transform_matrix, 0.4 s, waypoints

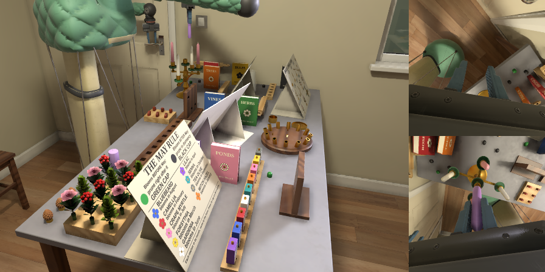R 526 -127 471, 0 0 -100, -50 -87 0, 16. L 525 283 292, 0 0 -100, 89 -45 1, 36. Base. Camera -763 -1639 750, 60 64 -47, 73 -68 0
right matrix: 0.868 -0.497 0.002 0.526 -0.497 -0.868 -0.004 -0.127 0.003 0.002 -1.000 0.471; gripper: 0.016
left matrix: 0.453 0.891 0.004 0.525 0.891 -0.453 -0.005 0.283 -0.002 0.005 -1.000 0.292; gripper: 0.036
base: 0.000 0.000 0.000

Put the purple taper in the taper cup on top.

right matrix: 0.867 -0.498 -0.003 0.502 -0.498 -0.867 -0.003 -0.108 -0.001 0.004 -1.000 0.380; gripper: 0.008
left matrix: 0.453 0.891 0.004 0.525 0.891 -0.453 -0.003 0.282 0.000 0.005 -1.000 0.292
